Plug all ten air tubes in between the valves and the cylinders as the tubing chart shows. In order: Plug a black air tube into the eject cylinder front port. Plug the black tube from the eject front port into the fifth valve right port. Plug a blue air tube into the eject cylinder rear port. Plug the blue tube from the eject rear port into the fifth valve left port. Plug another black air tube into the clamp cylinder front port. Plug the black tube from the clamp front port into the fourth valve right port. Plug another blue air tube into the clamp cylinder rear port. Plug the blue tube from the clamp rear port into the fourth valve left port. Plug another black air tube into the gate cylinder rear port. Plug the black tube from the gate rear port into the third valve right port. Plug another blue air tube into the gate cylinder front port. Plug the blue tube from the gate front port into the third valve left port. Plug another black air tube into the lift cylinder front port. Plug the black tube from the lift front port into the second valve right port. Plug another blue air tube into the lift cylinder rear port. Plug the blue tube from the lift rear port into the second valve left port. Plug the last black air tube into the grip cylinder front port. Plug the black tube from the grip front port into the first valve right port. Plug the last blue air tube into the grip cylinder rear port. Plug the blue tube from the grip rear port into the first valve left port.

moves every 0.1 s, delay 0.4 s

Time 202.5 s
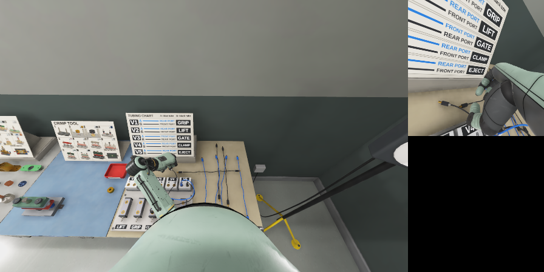C549 R448691357503600506571494570009t522536628i524577631m508552589r487549580e482662265 E500549

R500528502
R500519500501500500500
R500511499
R500505499
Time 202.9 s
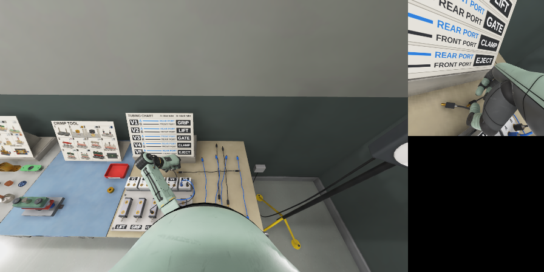C549 R450706362500600500580500560009t522536628i524577631m508552589r487549580e479659272 E500549

hold
hold
R498505501500503501500
R497509502500506501500
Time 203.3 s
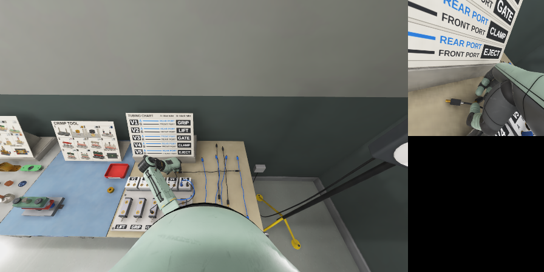C549 R450714362500600500580500560009t522536628i524577631m508552589r487549580e479659271 E500549

R496511502500506500500
R496512501499504500500
R498511500500502500500
R500508500500501500500
